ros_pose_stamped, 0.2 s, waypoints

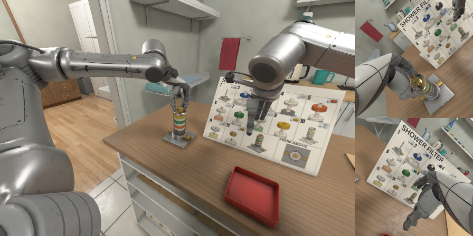R 608 87 1044, 0 0 -100, 100 0 0, 104, tips 9 -10 133, 25 112 135, 7 113 135, -11 113 131. L 577 363 1045, -1 2 -100, -99 15 1, 38, tips 14 -24 134, 26 -77 135, 7 -78 136, -11 -43 71. Head 35 28. Camera 129 56 1282, 72 51 -47, 58 -81 0
right_pose: {position: {x: 0.6076, y: 0.0871, z: 1.0439}, orientation: {x: 0.707, y: 0.707, z: -0.001, w: 0.000}}
right_gripper: {position: 0.1037}
right_thumb: {thumb_x: 0.0088, thumb_y: -0.0099, thumb_z: 0.1331}
right_index: {index_x: 0.0249, index_y: 0.1122, index_z: 0.1349}
right_middle: {middle_x: 0.0065, middle_y: 0.1127, middle_z: 0.1353}
right_ring: {ring_x: -0.0114, ring_y: 0.1131, ring_z: 0.1314}
left_pose: {position: {x: 0.5775, y: 0.3632, z: 1.0447}, orientation: {x: -0.651, y: 0.759, z: 0.009, w: 0.001}}
left_gripper: {position: 0.0377}
left_thumb: {thumb_x: 0.0142, thumb_y: -0.0237, thumb_z: 0.1341}
left_index: {index_x: 0.0260, index_y: -0.0774, index_z: 0.1352}
left_middle: {middle_x: 0.0072, middle_y: -0.0777, middle_z: 0.1355}
left_ring: {ring_x: -0.0110, ring_y: -0.0433, ring_z: 0.0712}
head: {pan: 0.619, tilt: 0.489}

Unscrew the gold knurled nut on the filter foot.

right_pose: {position: {x: 0.6076, y: 0.0868, z: 1.0443}, orientation: {x: 0.707, y: 0.707, z: -0.001, w: 0.000}}
left_pose: {position: {x: 0.5782, y: 0.3636, z: 1.0459}, orientation: {x: -0.456, y: 0.890, z: 0.000, w: -0.003}}
left_gripper: {position: 0.0376}
left_thumb: {thumb_x: 0.0140, thumb_y: -0.0238, thumb_z: 0.1340}
left_index: {index_x: 0.0260, index_y: -0.0768, index_z: 0.1352}
left_middle: {middle_x: 0.0072, middle_y: -0.0776, middle_z: 0.1355}
left_ring: {ring_x: -0.0110, ring_y: -0.0433, ring_z: 0.0713}
